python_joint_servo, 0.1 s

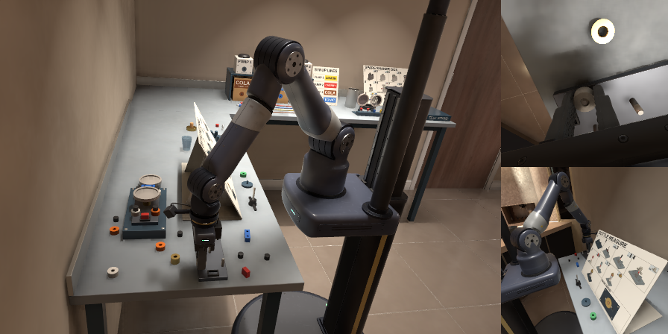R joints -29 54 88 0 38 29, 463 229 34, 0 0 -100, 0 -100 0, 25. Torso joints 593. Base. Camera 554 989 676, -22 -88 -43, -98 19 11
arm.servo_j([-0.515, 0.935, 1.531, 0.001, 0.671, 0.510])
arm.gripper.move(0.025)
torso.move(0.593)
base.move(0.000, 0.000, 0.000)

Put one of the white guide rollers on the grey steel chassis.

arm.servo_j([-0.515, 0.944, 1.530, 0.001, 0.662, 0.509])
arm.gripper.move(0.015)
